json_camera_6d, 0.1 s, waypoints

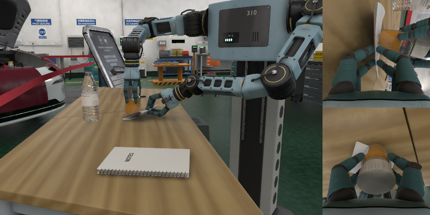R -120 -38 1164, 1 98 21, 9 -21 97, 48, tips 19 -32 130, 19 32 131, -19 31 131, -19 -32 131. L -44 6 1157, -79 42 44, -47 -88 2, 1, tips 18 7 128, 19 -10 130, -19 -8 129, -19 8 128. Camera 276, -1 -98 -20
{"right": {"position": [-0.120, -0.038, 1.164], "rotation": [-0.996, -0.010, 0.090, 0.090, -0.211, 0.973], "gripper": 0.048, "thumb": [0.019, -0.032, 0.130], "index": [0.019, 0.032, 0.131], "middle": [-0.019, 0.031, 0.131], "ring": [-0.019, -0.032, 0.131]}, "left": {"position": [-0.044, 0.006, 1.157], "rotation": [-0.398, 0.194, -0.896, -0.467, -0.884, 0.016], "gripper": 0.001, "thumb": [0.018, 0.007, 0.128], "index": [0.019, -0.010, 0.130], "middle": [-0.019, -0.008, 0.129], "ring": [-0.019, 0.008, 0.128]}}

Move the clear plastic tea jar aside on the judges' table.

{"right": {"position": [-0.120, -0.032, 1.165], "rotation": [-0.996, -0.011, 0.090, 0.091, -0.210, 0.974], "gripper": 0.033, "thumb": [0.019, -0.012, 0.125], "index": [0.020, -0.001, 0.119], "middle": [-0.018, -0.001, 0.120], "ring": [-0.018, -0.001, 0.121]}, "left": {"position": [-0.042, 0.005, 1.156], "rotation": [-0.398, 0.192, -0.897, -0.461, -0.887, 0.014], "gripper": 0.013, "thumb": [0.018, 0.017, 0.131], "index": [0.019, -0.017, 0.131], "middle": [-0.019, -0.017, 0.131], "ring": [-0.019, 0.016, 0.131]}}
